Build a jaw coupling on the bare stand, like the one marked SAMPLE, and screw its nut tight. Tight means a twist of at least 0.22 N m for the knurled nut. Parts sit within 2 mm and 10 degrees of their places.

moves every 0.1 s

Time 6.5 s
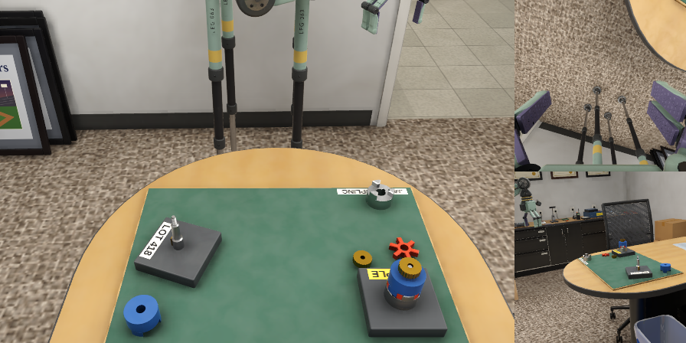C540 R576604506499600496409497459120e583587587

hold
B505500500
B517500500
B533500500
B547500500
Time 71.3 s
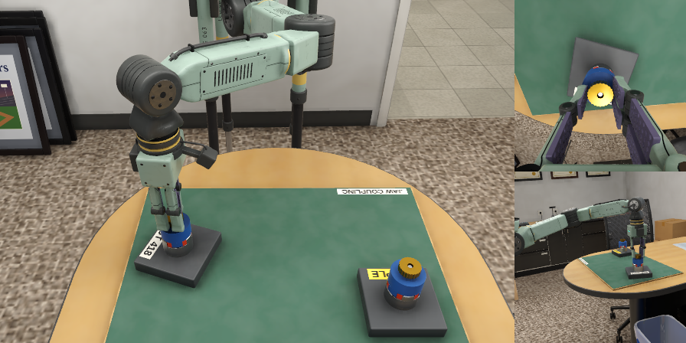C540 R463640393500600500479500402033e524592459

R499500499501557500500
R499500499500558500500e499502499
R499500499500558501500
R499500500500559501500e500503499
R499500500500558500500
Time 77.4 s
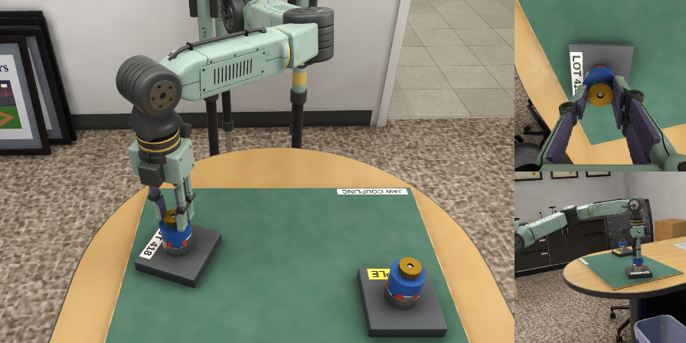C540 R463640393500600500592500460033e524589459

R500500499500555500500
R500500499500556500500e500504499
R500500499500555500500
R500500499500556500500e500504499
R500500499500556501500
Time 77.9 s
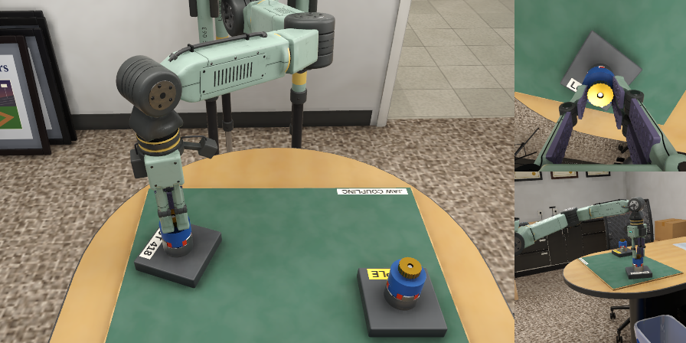C540 R463640393500600500517500401033e524591459

R499500499501556501500e499504499
R499500499501556500500
R499500499500555500500e498502499
R499500499500551500500
R499500500500546500500
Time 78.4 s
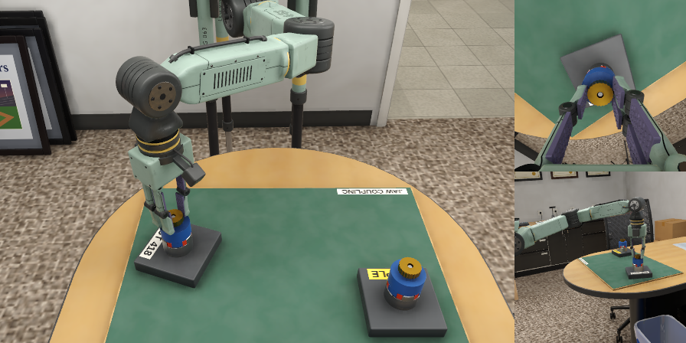C540 R463640393500600500430501429033e524593458

R500500499500544500500e500501500
R500500499500541501500
R500500499499526501500
R499500499500511500500
hold
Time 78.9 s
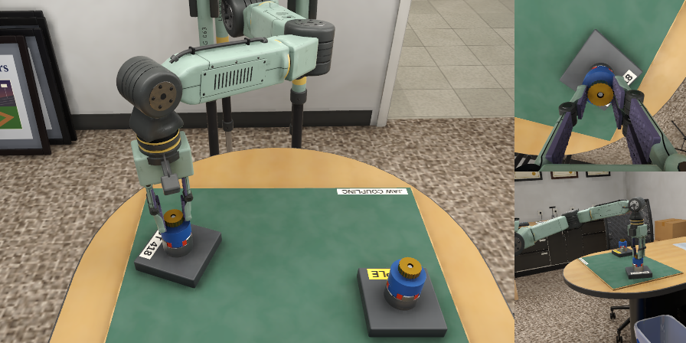C540 R463640393500600501405500468033e524595458

hold
R499500500499507500500
R499500500499514500500
R499500500500512500500
hold
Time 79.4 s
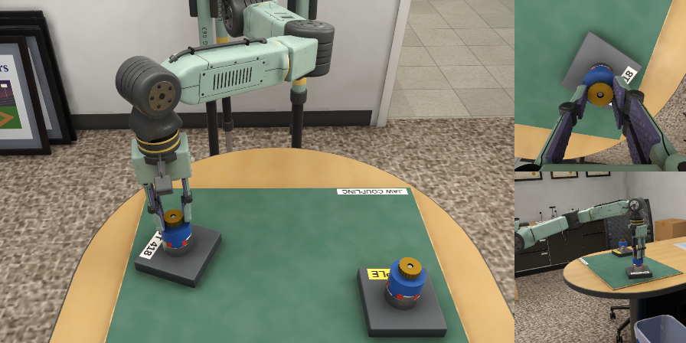C540 R463640393501600500402501481033e524595458

hold
R499500499500515501500e501498501
R499500499500527501500
R499500500500522500500
hold
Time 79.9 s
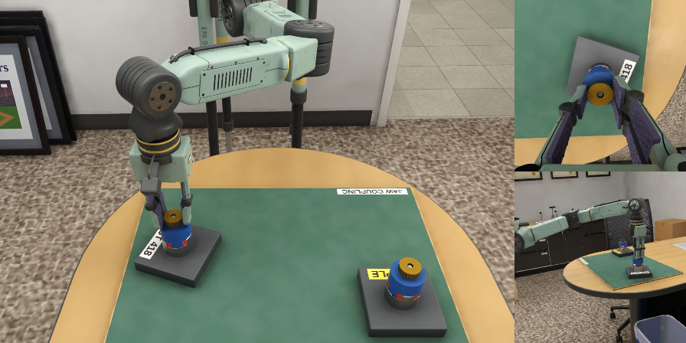C540 R463640393500600501400500507033e523595458

hold
hold
R499500500499501500514
R499500500499501500513
R499500500500500500500
hold
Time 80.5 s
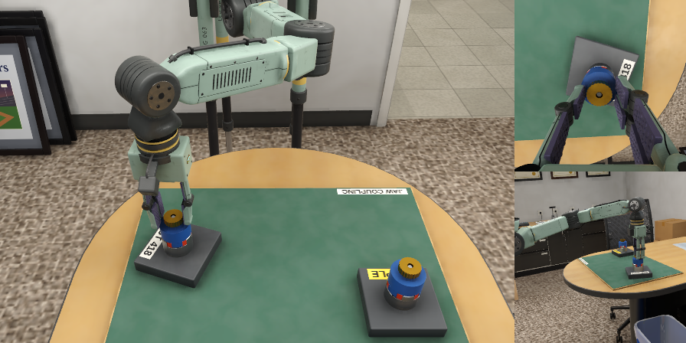C540 R463640393500600500400500508044e523595458

R501500500
hold
hold
hold
R500500500500500500475
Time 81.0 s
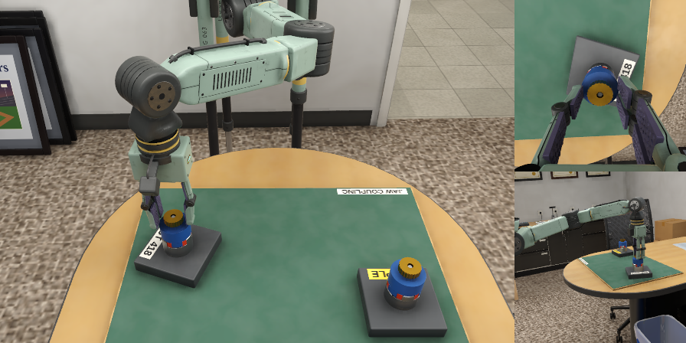C540 R463640393500600500400500507046e523595458

hold
hold
hold
hold
hold
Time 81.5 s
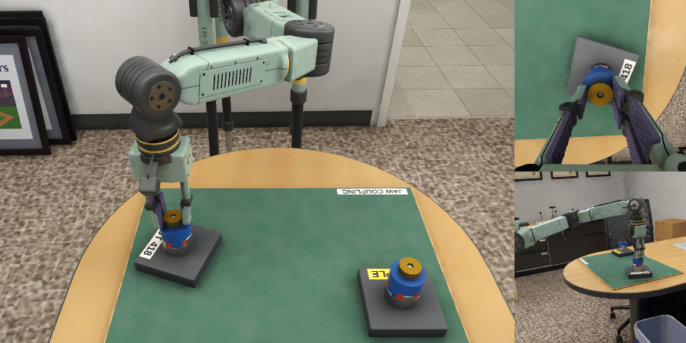C540 R463640393501600500400501507033e524595458

R499500500500502501500
R499500500500510501500
R499500500500518500500
R499500500500520500500
R499500500500516500500
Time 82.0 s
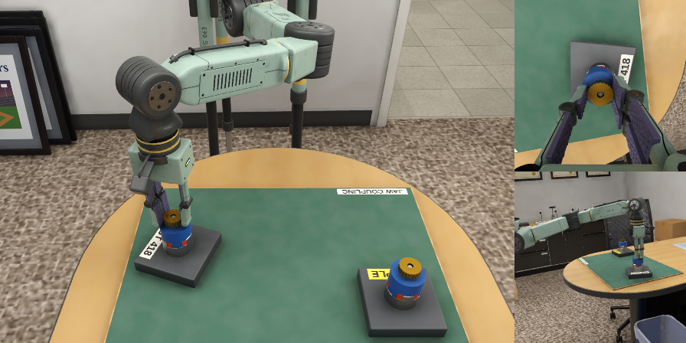C540 R463640393500600500404500528033e524596458

R499500500500511500500e500496501
R499500500500507500500
R499500500500504501500
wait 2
R499498500
R499497500
R499496500
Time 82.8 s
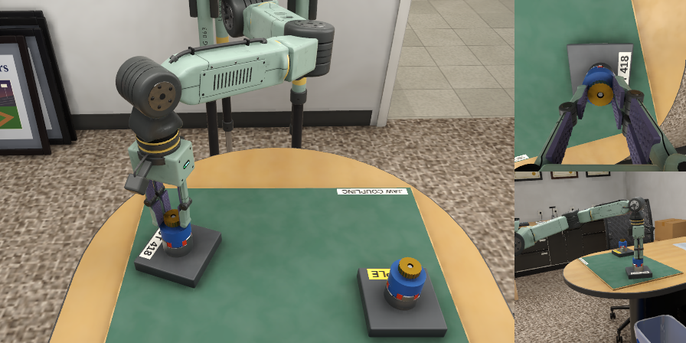C540 R463640393500600500407500536033e524595458

R499495500
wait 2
R499494500499501500514
R499494500499501500513
R500496500500500500500
hold
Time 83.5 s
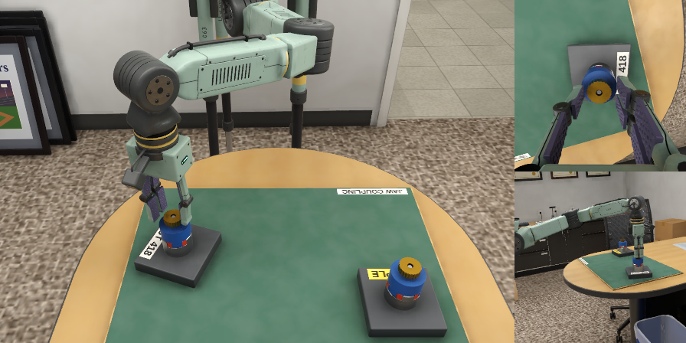C540 R463638393500600500407500536046e523594458

hold
hold
R500497500500500500508
R500492500
R500482501499500501500
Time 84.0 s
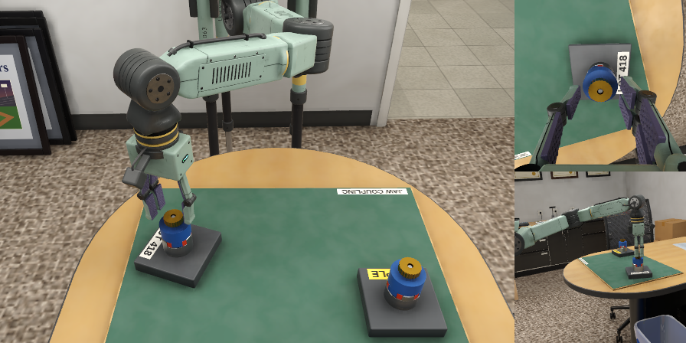C540 R463636393500600500407500536054e523594458

R500472502497500501500
R501467505493500501500
R502470509488500502500e523485513
R503475512485500503500e531487517
R503477513483500503500e533490519
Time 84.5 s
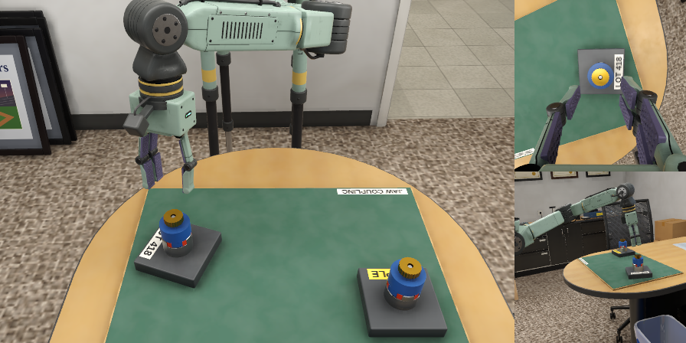C540 R464621397497598481407504536054e531587463

R502482511486500503500e525495515
R501489507491500502500e516496511
R500494503496500501500
hold
R500500500
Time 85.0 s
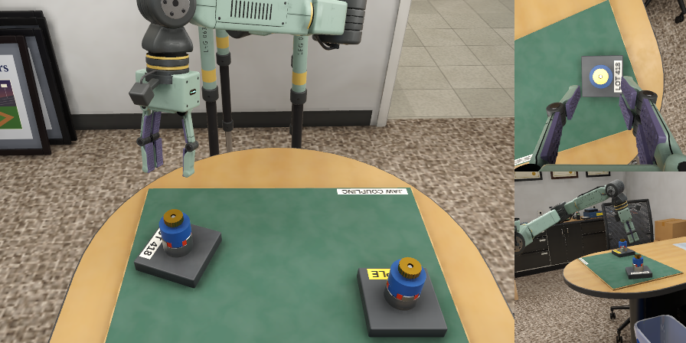C540 R464617399494595470407506535054e539585468

hold
hold
hold
hold
hold
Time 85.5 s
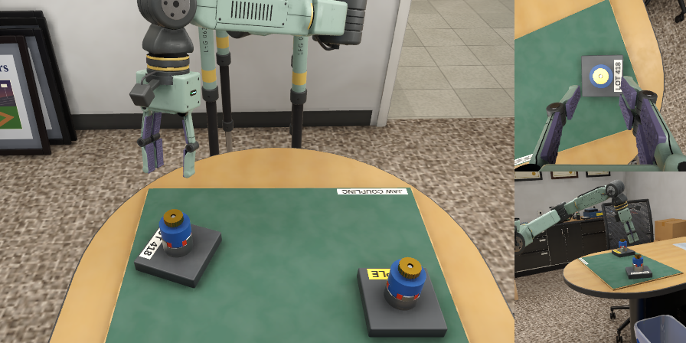C540 R464617399494595470407506535054e539585468

hold
hold
hold
hold
hold
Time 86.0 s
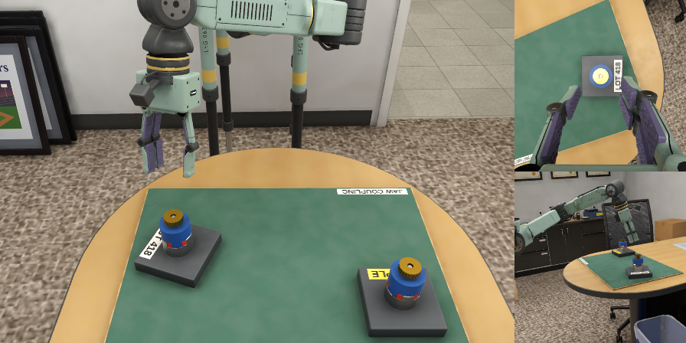C540 R464617399494595470407506535054e539585468

done
